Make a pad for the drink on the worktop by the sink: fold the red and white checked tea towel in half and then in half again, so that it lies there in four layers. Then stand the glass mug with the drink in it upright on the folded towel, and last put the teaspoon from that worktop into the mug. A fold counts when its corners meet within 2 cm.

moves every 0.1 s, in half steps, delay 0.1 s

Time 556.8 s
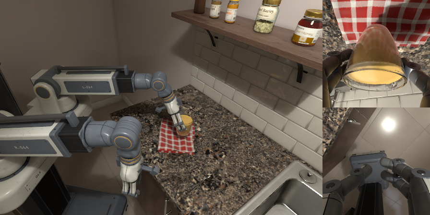C538 R482653336502600500476501403011t500485645i512514647m488514646e456597339 L525661426547588497507500600068t500543645i512458647m488456647e470608430

L472518521
L485524510
L494522503
L497516501
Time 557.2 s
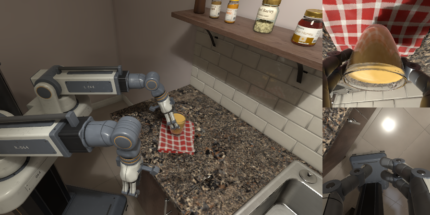C538 R482653336502600500476501403011t500485645i512514647m488514646e456597339 L520666430547588497507500600068t500543645i512458647m488456647e466613433

L498514499
L498512499
hold
hold
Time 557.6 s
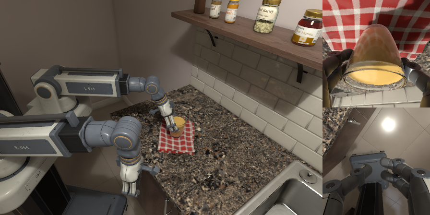C538 R482653336502600500476501403011t500485645i512514647m488514646e456597339 L520670430547588497507500600068t500543645i512458647m488456647e466615433

hold
hold
hold
hold
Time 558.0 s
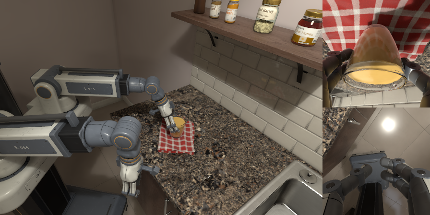C538 R482653336502600500476501403011t500485645i512514647m488514646e456597339 L520670430546588497507500600068t500543645i512458647m488456647e466615433

hold
hold
hold
L497498501
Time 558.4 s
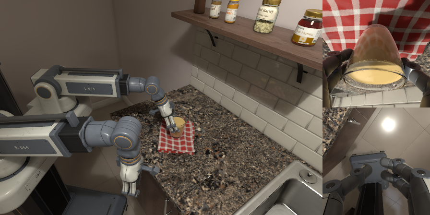C538 R482653336502600500476501403011t500485645i512514647m488514646e456597339 L520670430546588497507500600068t500543645i512458647m488456647e466615433

L497500501
hold
hold
L497500501t500468494i500525498m500528496
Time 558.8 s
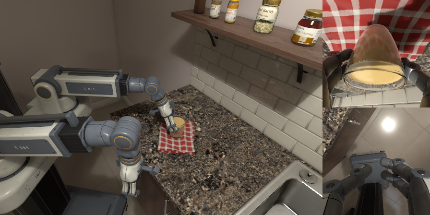C538 R482653336503600500476501403011t500485645i512514647m488514646e456597339 L520670430547588497507500600068t500542645i512458647m488456647e466616433

Lt500484500i500511501m500510501
Lt500505505i500494504m500495504
Lt500527502i500475501m500477501
Lt500532499i500470499m500472499
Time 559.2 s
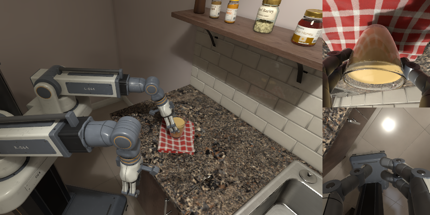C538 R482653336503600500476501403011t500485645i512514647m488514646e456597339 L520670430547588497507500600074t500545648i512455649m488453649e466616433

Lt500525497i500476497m500477497
Lt500512497i500488497
Lt500504498
Lt500502499
